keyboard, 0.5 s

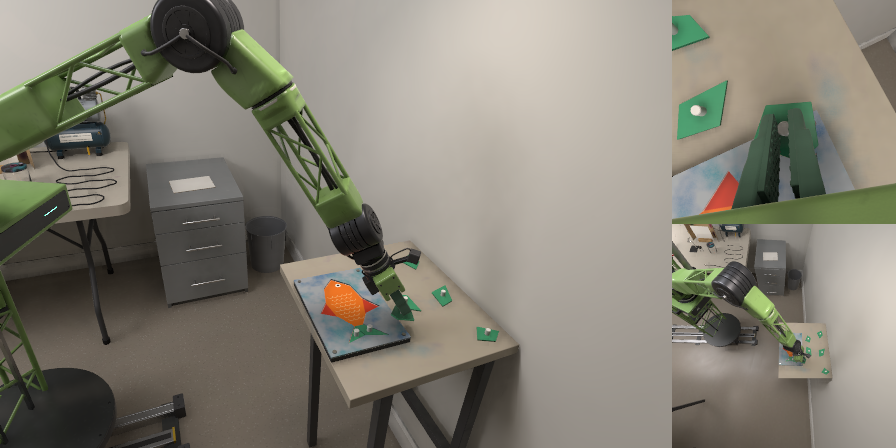R 197 640 746, 54 84 -5, 15 -16 -98, 10. Base. Camera 695, 3 49 87, 100 -6 0

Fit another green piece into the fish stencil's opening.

> a29 w8 i2 q18 j1 x10
